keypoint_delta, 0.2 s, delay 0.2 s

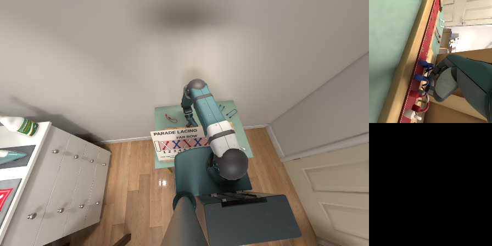R 44 922 375, -35 72 -61, 87 0 -50, 0, tips 15 39 105, 19 50 108, 7 45 63. Base. Head -6 63. Camera 965, 0 89 45, 100 0 0

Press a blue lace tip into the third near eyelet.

R500507500499499499499499499t503506497i502493495m500500500 B500500500
